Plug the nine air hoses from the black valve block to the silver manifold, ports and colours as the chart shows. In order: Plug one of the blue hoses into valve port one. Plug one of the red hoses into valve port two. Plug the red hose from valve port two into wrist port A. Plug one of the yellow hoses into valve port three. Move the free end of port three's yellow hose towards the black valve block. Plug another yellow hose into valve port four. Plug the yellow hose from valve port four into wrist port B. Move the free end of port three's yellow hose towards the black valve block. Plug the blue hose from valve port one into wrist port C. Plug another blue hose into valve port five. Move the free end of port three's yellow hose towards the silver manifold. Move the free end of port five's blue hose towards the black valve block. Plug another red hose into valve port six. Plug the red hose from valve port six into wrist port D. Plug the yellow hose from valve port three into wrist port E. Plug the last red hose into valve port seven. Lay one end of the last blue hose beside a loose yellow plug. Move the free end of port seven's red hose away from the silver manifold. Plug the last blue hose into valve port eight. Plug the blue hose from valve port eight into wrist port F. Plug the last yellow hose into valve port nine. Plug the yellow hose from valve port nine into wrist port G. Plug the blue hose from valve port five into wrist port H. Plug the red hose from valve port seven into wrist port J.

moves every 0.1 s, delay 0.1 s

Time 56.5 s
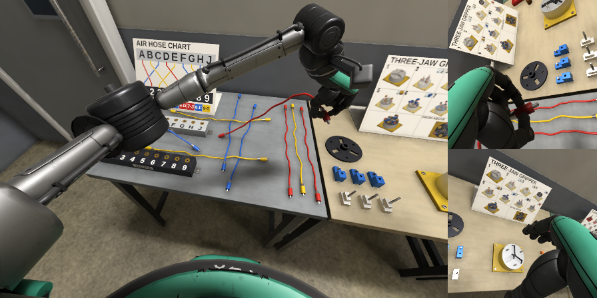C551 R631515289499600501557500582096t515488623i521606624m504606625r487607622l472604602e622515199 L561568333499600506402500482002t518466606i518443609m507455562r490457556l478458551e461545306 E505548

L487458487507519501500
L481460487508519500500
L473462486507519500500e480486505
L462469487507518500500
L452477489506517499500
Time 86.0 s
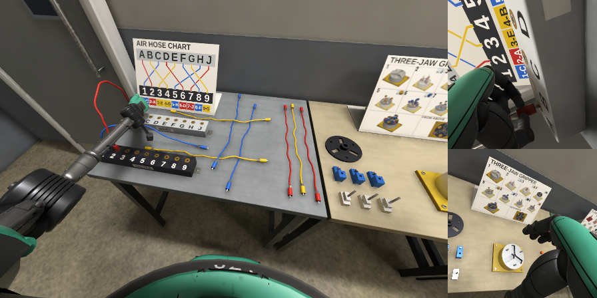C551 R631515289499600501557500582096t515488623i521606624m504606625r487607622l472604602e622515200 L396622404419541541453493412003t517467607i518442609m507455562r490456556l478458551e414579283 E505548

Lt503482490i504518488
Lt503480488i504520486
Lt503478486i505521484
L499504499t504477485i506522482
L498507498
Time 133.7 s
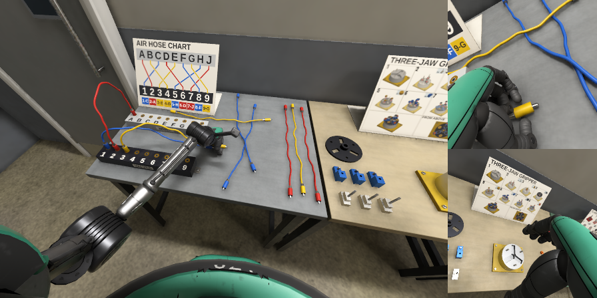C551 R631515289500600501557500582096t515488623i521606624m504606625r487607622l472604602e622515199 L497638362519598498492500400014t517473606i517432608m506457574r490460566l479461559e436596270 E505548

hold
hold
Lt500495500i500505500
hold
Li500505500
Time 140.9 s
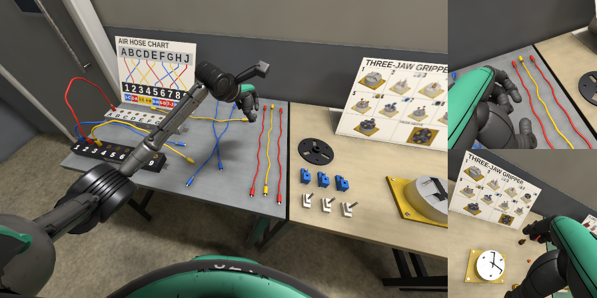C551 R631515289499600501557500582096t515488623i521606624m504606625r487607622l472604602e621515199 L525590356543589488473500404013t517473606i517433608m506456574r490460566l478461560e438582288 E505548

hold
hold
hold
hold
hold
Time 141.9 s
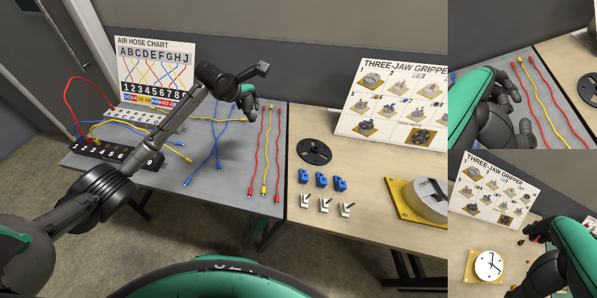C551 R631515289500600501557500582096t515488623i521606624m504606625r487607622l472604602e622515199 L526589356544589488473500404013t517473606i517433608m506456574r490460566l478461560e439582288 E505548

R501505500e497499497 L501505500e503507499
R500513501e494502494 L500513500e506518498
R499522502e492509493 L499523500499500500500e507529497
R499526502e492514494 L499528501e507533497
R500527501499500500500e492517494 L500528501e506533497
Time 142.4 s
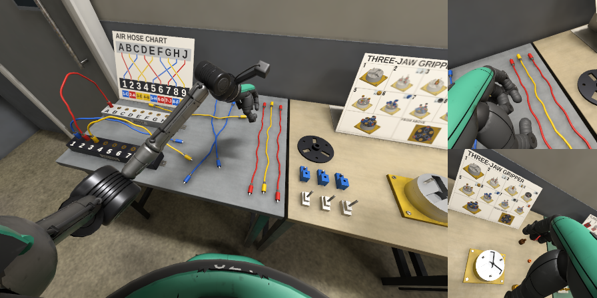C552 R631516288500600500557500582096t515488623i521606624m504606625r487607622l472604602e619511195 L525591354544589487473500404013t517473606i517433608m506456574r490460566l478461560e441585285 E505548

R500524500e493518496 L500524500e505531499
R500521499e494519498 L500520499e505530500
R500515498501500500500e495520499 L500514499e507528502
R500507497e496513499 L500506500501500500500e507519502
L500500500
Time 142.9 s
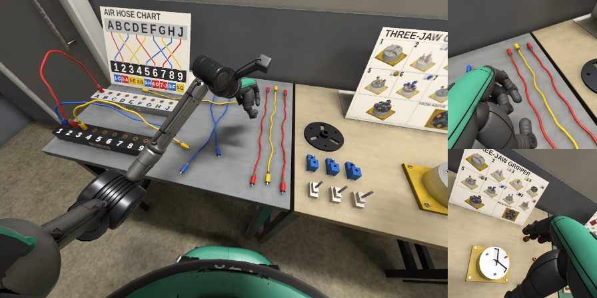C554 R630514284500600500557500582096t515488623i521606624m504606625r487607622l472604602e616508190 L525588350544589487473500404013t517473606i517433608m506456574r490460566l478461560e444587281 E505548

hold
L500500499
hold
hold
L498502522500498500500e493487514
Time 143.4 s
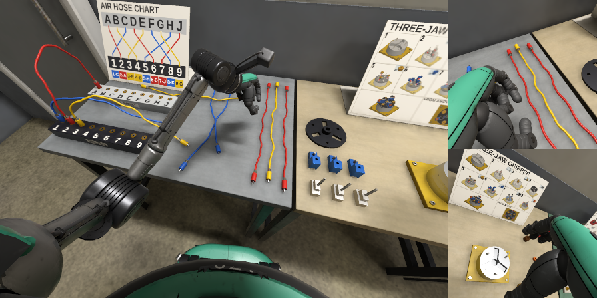C554 R631513283500600500557500582096t515488623i521606624m504606625r487607622l472604602e616507189 L525587350544589488473500404013t517473606i517433608m506456574r490460566l478461560e444587281 E505548

L497503543500496499500e488473528
L495501556500494499500e488463534
L494502556499492499500e494463531
L494503556500490499500e505468524
L494509554500489499500
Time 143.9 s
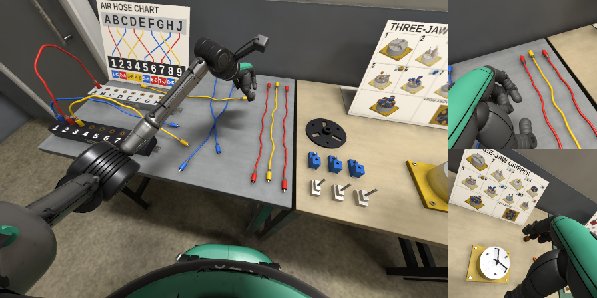C555 R630513283500600500557500582096t515488623i521606624m504606625r487607622l472604602e616507189 L523588372545589491482499402014t517473606i517433608m506456575r490460566l478461560e441571295 E505548

L496522544501489499500
L497535533501489500500
L498540521501491500500
L499535513501494500500
L499522505
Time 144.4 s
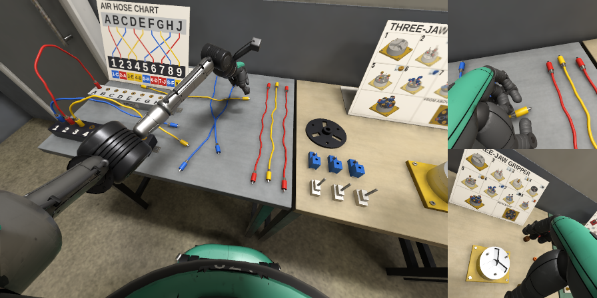C555 R630513283500600500557500582096t515488623i521606624m504606625r487607622l472604602e616508189 L521604390547588499498499400014t517473606i517433608m506456575r490460566l478461560e450568296 E505548

L499509501
L500501500
L500500500500500500500
hold
hold
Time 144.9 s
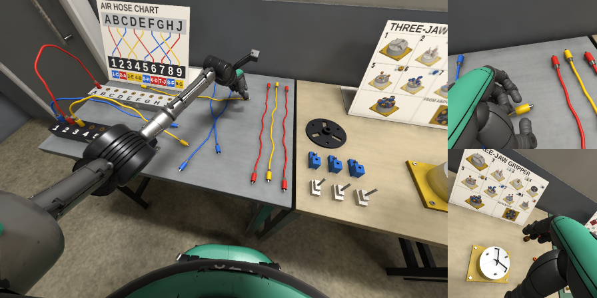C555 R630513283500600500557500582096t515488623i521606624m504606625r487607622l472604602e616508189 L521606391547588499499500400014t517473606i517433608m506456575r490460566l478461560e450569296 E505548

L500513509
L500526518500499501500
L500531517
L501526511
L500521505e512490503
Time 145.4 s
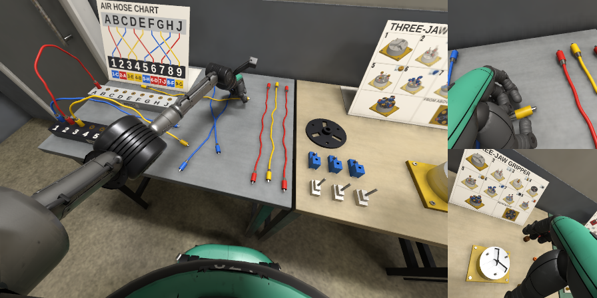C555 R630513283500600500557500582096t515488623i521606624m504606625r487607622l472604602e615508189 L521617396546589499500499400014t517473606i517433608m506456575r490460566l478461560e459564298 E505548

L500515502e507493503
L498509501
hold
hold
hold
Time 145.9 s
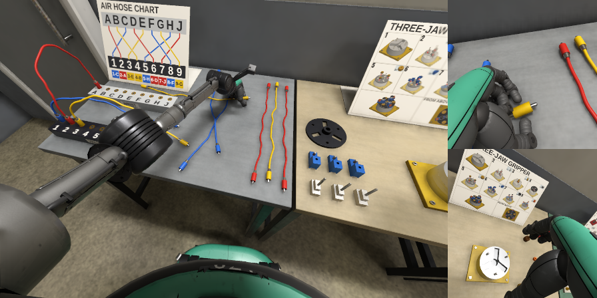C554 R630513283500600500557500582096t515488623i521606624m504606625r487607622l472604602e616508189 L521620397546589500500500400013t517473606i517433608m507456573r490460566l478461560e461562299 E505548

Lt500495500i501505500
hold
Li501505500
Li500505500
Li500505500
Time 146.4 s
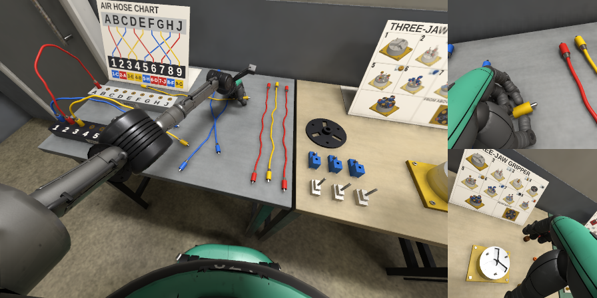C554 R630513283500600500557500582096t515488623i521606624m504606625r487607622l472604602e616507189 L521620397546589500500500400005t518468606i518439608m507456573r490460566l478461560e461562299 E505548

Lt500501500i500505500
Lt500502500i500501500
Lt501492496i502508495m500500499r500500499l501500499
Lt502482491i504516490m500500497r500500497l501500497
Lt503476487i505521486m500500497
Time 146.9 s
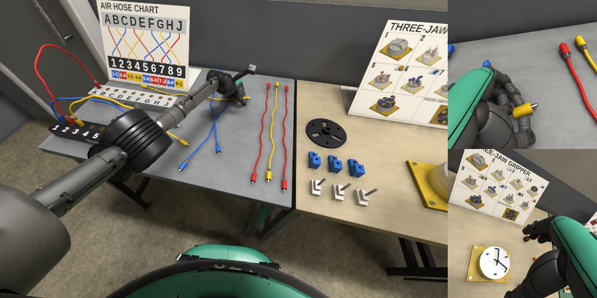C555 R630513283500600500557500582096t515488623i521606624m504606625r487607622l472604602e616507189 L521620397546589500500500400002t518467605i519443607m507456571r490460564l479461558e461562299 E505548

L502490498500501501500m500500497r500500497
L506468494500503502500m500500497r500500497l500500498e483498504
L516455487500507503500t502479489i504519488m500500497l500500498e482494506
L527459478500513504500t502479488i504520487m500500497r500500497l500500498
L535471473500517506500t503478487i505521486m500500497r500500497l500499498
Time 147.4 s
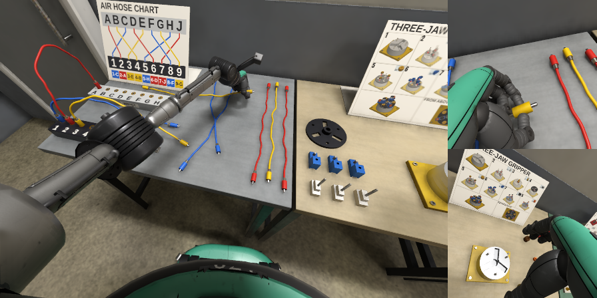C555 R631513283500600500557500582096t515488623i521606624m504606625r487607622l472604602e616508189 L527607393542591496491500400001t517465606i519443608m507456567r490460561l479460555e456560300 E505548

L536478472501519507500i505521485m500500497l500499498
L535481472502520507500m500500497r500499498l500499498
L531481471502520507500t503482490i504518488m500500497r500499498l500499498e506486505
L526478469502519507500t502486492i503515491m500499498l500499498e499481507
L520474469503519506500t501489494i502512493m500499498r499499498l500499498e495483507
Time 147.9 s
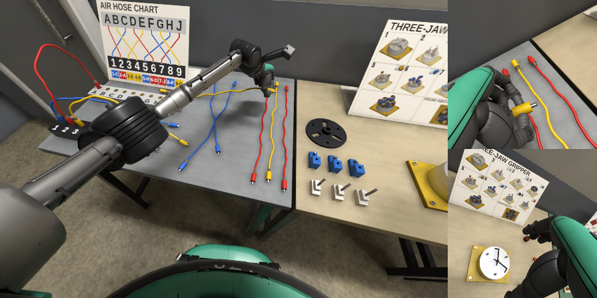C555 R630513283500600500557500582096t515488623i521606624m504606625r487607622l472604602e616507189 L543596378528595488459500409001t518466606i519443608m507456563r490459557l478459552e459554302 E505548

L513470468503519506500t502487493i503514492m500499499
L505468468503519506500t502484492i502516490r499498499
L499466469504519506500t503482490i503518488m500500501
L494465471504519505500t503480488i505520486
L491464472504520505500t503478486i505521484
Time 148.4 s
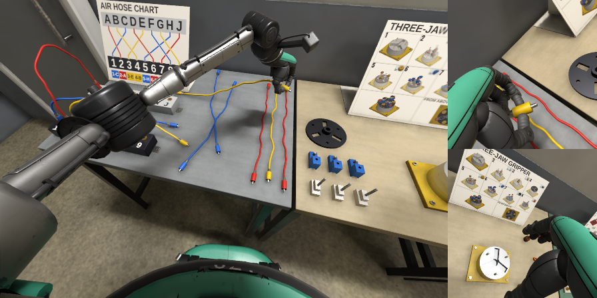C555 R630513283500600500557500582096t515488623i521606624m504606625r487607622l472604602e616507189 L545581362514598488432501427002t517466606i518443608m507455562r490457556l478458551e453550304 E505548

L488464472505520505500
L488463472505519505500
L488464472505519504500t503479487i505521485
L488464472506519504500e487485504
L488464472506519503500e487484503
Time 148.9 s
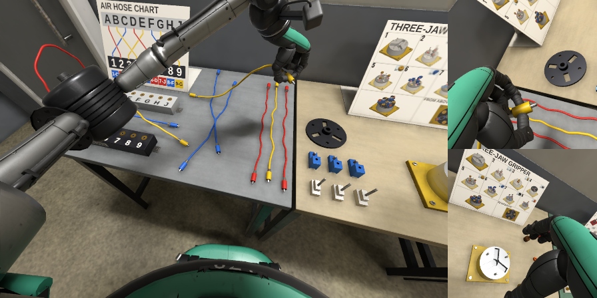C555 R630513283500600500557500582096t515488623i521606624m504606625r487607622l472604602e616507189 L539563348503600495411500454001t517465605i518443608m507455563r490457556l478458551e446544306 E505548

L488464472506519503500
L488463473506519502500
L488464472506519502500
L488464472506519502500
L487464472507519501500
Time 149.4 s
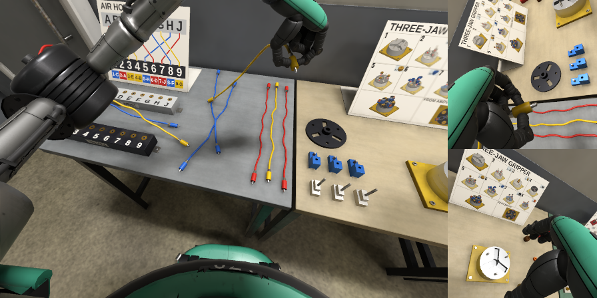C554 R630513283500600500557500582096t515488623i521606624m504606625r487607622l472604602e616508189 L533544333499600508401500488001t517465605i518443608m507455563r490457556l478458551e441538307 E505548

L486465472507519501500
L481466473507519500500
L474468474506519500500
L464473476506520499500
L455479479506519499500
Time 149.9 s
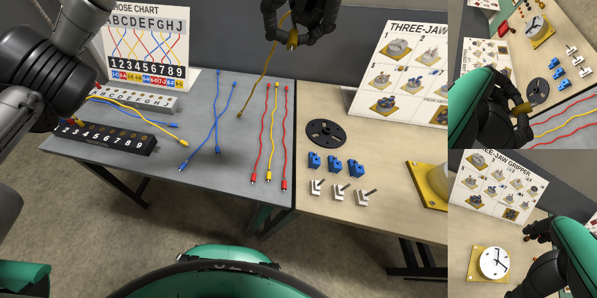C554 R631513283499600500557500582096t515488623i521606624m504606625r487607622l472604602e615508189 L521529321505598520402500522001t517465605i518443608m507455563r490457556l478458551e435534307 E505548

L447487484506519498500
L442493489506519498500
L440499492505519498500
L439501493505518498500e459515483
L439502494505518497500e455510478
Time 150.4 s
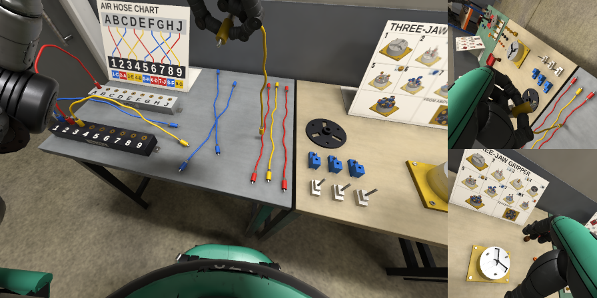C555 R631513283500600500557500582096t515488623i521606624m504606625r487607622l472604602e616508189 L496526316515595527413500549001t517465605i518443608m507455563r490457556l478458551e417540301 E505548

L439501494505518497500e452504473
L439501494504519497500e451498468
L439502493504519496500e456499466
L439504494504518496500e458498462
L440508495503517496500e464500462
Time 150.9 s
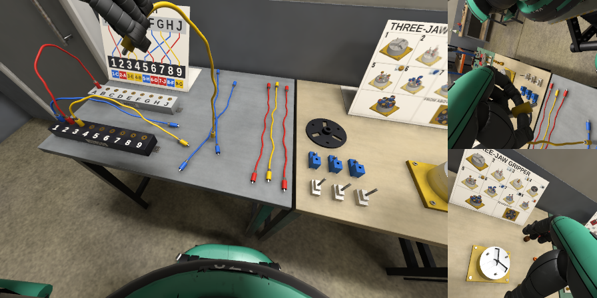C555 R631513283499600500557500582096t515488623i521606624m504606625r487607622l472604602e616508189 L466527312531591528433500574001t517465605i518443608m507455563r490457556l478458551e394541284 E505548

L443516498503515496500e469504461
L448527501503511495500e472508458
L456537505503505496500e473505454
L465546508502500496500e475498451
L472549510502497496500e480495454
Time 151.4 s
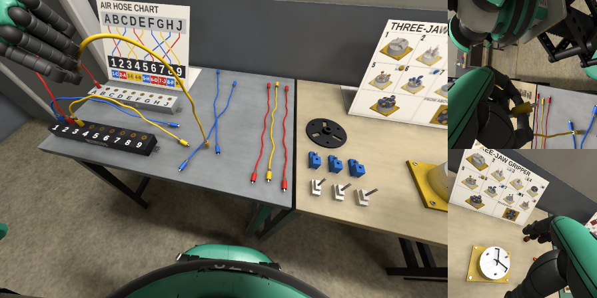C555 R630513283500600500557500582096t515488623i521606624m504606625r487607622l472604602e616508189 L442544313544586528445501583001t517465605i518443608m507455563r490457556l478458551e379543262 E505548

L477547511502496497500
L480543512503495497500e489488469
L482534512503493497500e494499477
L482527511503491497500e500519485
L481523511503490497500
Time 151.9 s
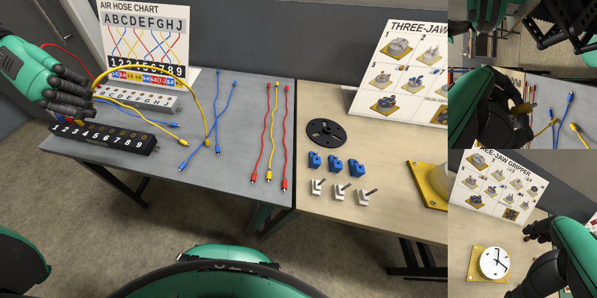C555 R630513283500600500557500582096t515488623i521606624m504606625r487607622l472604602e616507189 L432562319545581537436500577001t517465605i518443608m507455563r490457556l478458551e375543248 E505548

L480522511504488496500
L479520513504484496500
L478517513505481495500
L478514513506481496500
L478512512506481496500
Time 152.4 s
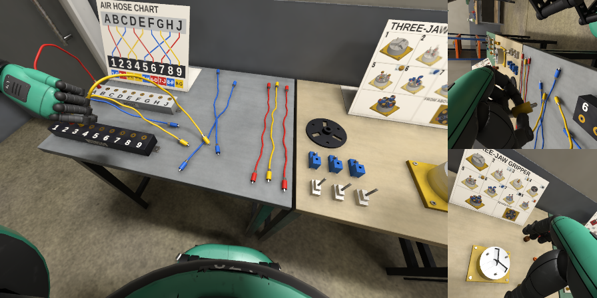C555 R630513283500600500557500582096t515488623i521606624m504606625r487607622l472604602e616507189 L422570326539574554419501558001t517465605i518443608m507455563r490457556l478458551e380561240 E505548

L479511512506481497500
L479510512506481497500e510519482
L479508513507481498500
L479508513507481498500t503481490i505520486
L479507512507481498500t503479488i505522484
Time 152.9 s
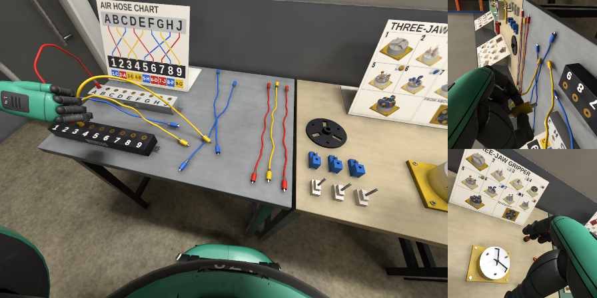C555 R630513283500600500557500582096t515488623i521606624m504606625r487607622l472604602e616507189 L410575333522566572404500529001t517465605i518443608m507455563r490457556l478458551e385571232 E505548

L485505508505487499500
L493502504503494500500t503480488i505521484
Lt503482490i504519486
Lt502487494i503516490m500500499r500499499
Lt502491497i502512493
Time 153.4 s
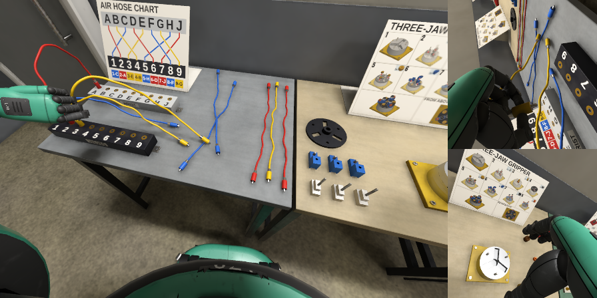C555 R630513283500600500557500582096t515488623i521606624m504606625r487607622l472604602e616507189 L406576335513562577401500517001t517465605i519443608m507455563r490457556l478458550e387574230 E505548

hold
Lt502491496i502511493
L501500500
hold
hold
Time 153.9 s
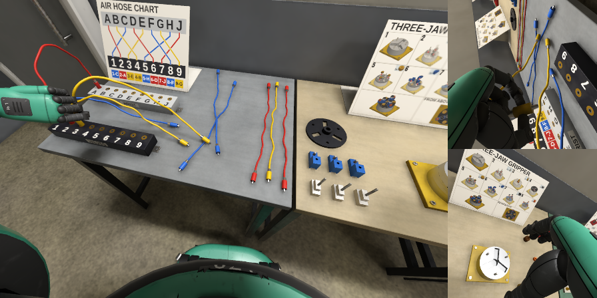C555 R630513283500600500557500582096t515488623i521606624m504606625r487607622l472604602e616507189 L406576335513562577401500517002t517466606i521443608m507455562r490457555l478458550e387575230 E505548

hold
hold
hold
hold
hold
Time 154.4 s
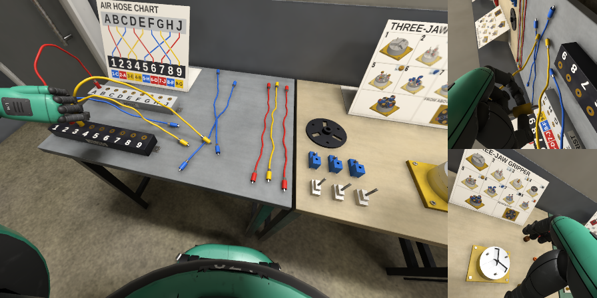C555 R630513283500600500557500582096t515488623i521606624m504606625r487607622l472604602e616507189 L406576335513562577401500517002t517466606i521443608m507455562r490457555l478458550e387575230 E505548

L492503505502492499500
L484506510505485499500t503490495m500500501r500500501
L479509512507481500500t503488494i500512493
L478509513508481500500t503486492i501514491
L478511514508481500500t503484491i501516489
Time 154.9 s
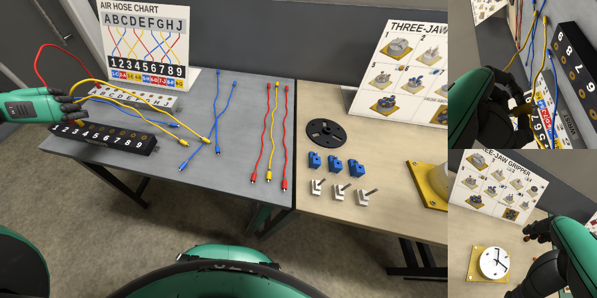C555 R630513283500600500557500582096t515488623i521606624m504606625r487607622l472604602e616507189 L398579340495556583400500494002t517466606i521443608m507455563r490457556l478458550e392579226 E505548

L477514516507481501500t504482490i502518488
L476521519507482502500t504480488i504519486e511510496
L476527522506484502500t504478486i505521485
L482531521504489501500
L490529517502494501500t504478487
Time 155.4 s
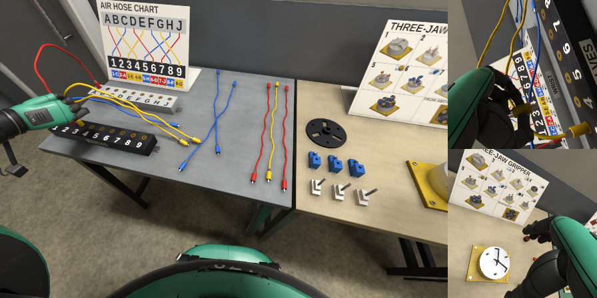C555 R630513283500600500557500582096t515488623i521606624m504606625r487607622l472604602e616507189 L386590350471547584405500467001t517466605i519443608m507455563r490457556l478458550e397585226 E505548

L496519509
L499508503
Lt503480489i504519487r500500499
Lt503484492i504516490m500500499
Lt502489495i502512493r500499498
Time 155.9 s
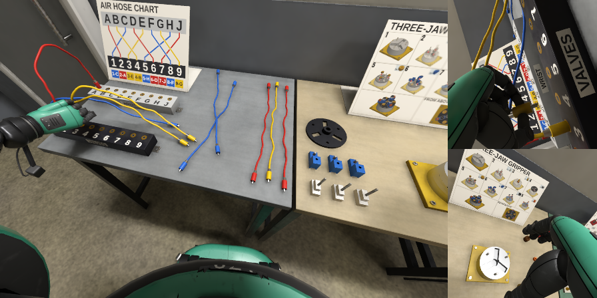C555 R630513283500600500557500582096t515488623i521606624m504606625r487607622l472604602e616507189 L385595352469546583406499466002t517466606i518443608m507455562r490457555l478458550e398586227 E505548

Lt502491496i502511494r500500499
hold
L500499500t503490495i498511493
hold
hold
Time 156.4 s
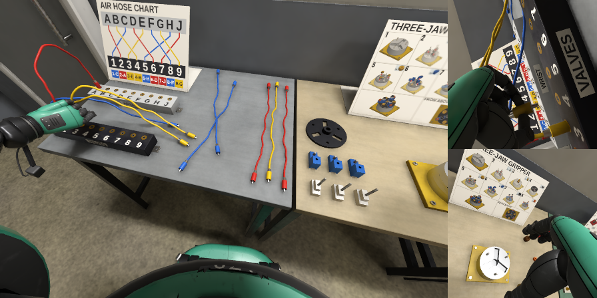C555 R630513283500600500557500582096t515488623i521606624m504606625r487607622l472604602e616507189 L385595352469546583406499466002t518466606i519443608m507455562r490457555l478458550e398586227 E505548

hold
hold
hold
hold
hold
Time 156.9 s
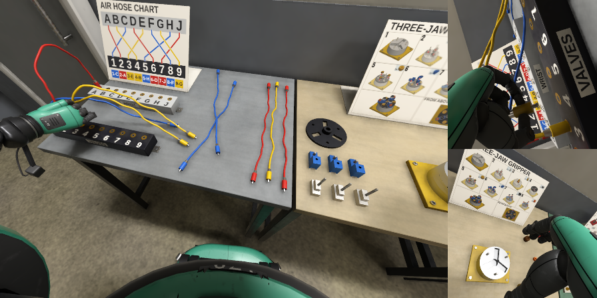C555 R630513283500600500557500582096t515488623i521606624m504606625r487607622l472604602e616507189 L385595352469546583406499466002t518466606i520443608m507455562r490457555l478458550e398586227 E505548

hold
hold
hold
hold
hold
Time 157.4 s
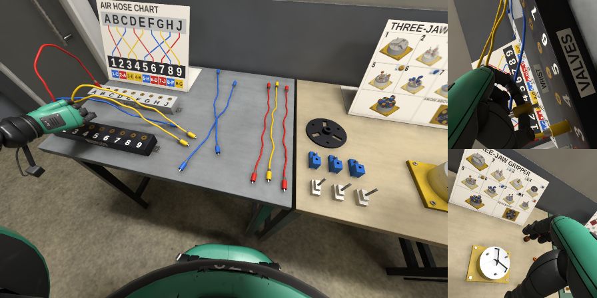C555 R630513283500600500557500582096t515488623i521606624m504606625r487607622l472604602e616507189 L385595352469546583406499466002t518466606i520443608m507455562r490457555l478458550e398586227 E505548

hold
hold
hold
hold
hold
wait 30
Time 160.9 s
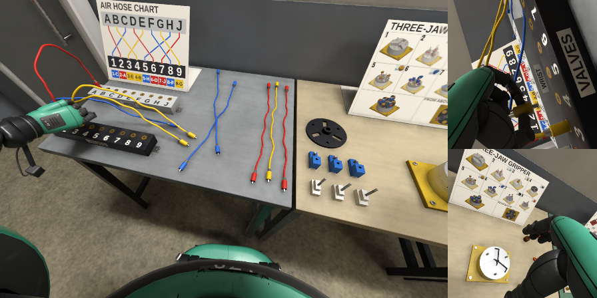C555 R630513283500600500557500582096t515488623i521606624m504606625r487607622l472604602e616507189 L385595352469546583406499466002t518466606i520443608m507455562r490457555l478458550e398586227 E505548

hold
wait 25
L499505501508500498500
L499510501515500497500
L499513501519500496500t503488494m500500501r500500501
L499511502518500497500t503490495
